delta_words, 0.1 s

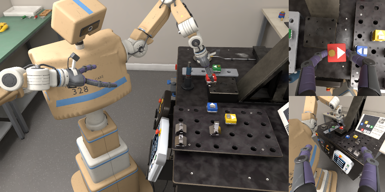R -180 503 772, 72 37 58, 61 6 -79, 126, tips 0 -74 146, 0 74 147. L 317 736 1083, 42 91 0, -1 0 -100, 42, tips 0 29 146, 0 -30 147. Base. Camera 1827, -3 62 79, 100 5 0

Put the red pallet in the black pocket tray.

R right 0 L left 9 down 2 near 26 cw 10 close 15t500486496i500522493 B500500500
